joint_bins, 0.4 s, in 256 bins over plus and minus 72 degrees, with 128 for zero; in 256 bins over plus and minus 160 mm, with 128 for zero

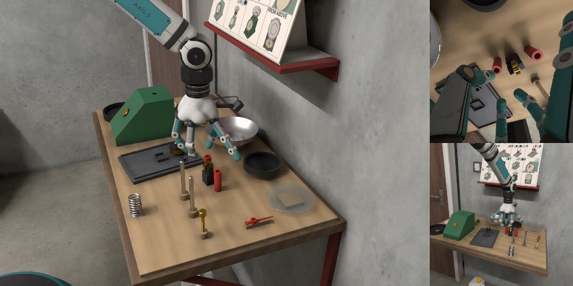R joints 31 66 66 0 48 146, 628 -343 101, -1 1 -100, -100 -5 1, 44, tips 0 -30 147, 113 -37 129, 18 24 147, -17 24 147, -113 -37 129. Torso joints 861. Base. Camera 205 -1087 604, 46 73 -50, 84 -54 -1

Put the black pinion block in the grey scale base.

132 134 117 129 133 135 71 128 128 128 128 128 128 128 128 128 128 128 128 128 128 128 128 128 128 128
